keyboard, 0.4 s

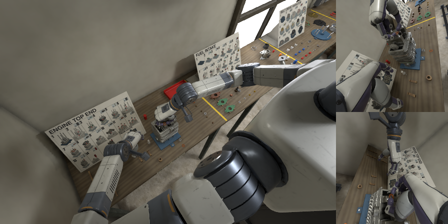R -23 726 391, 0 100 0, -98 0 -21, 6, tips 18 29 107, 19 56 108, 6 45 65, -10 42 58, -21 41 52. L -152 781 296, 0 100 0, -22 0 -98, 81, tips 15 2 124, 24 -95 125, 6 -95 125, -10 -40 66, -21 -39 59. Base. Camera 950, 0 84 54, 100 0 0

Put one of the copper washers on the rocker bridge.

R> f1 w1 x6
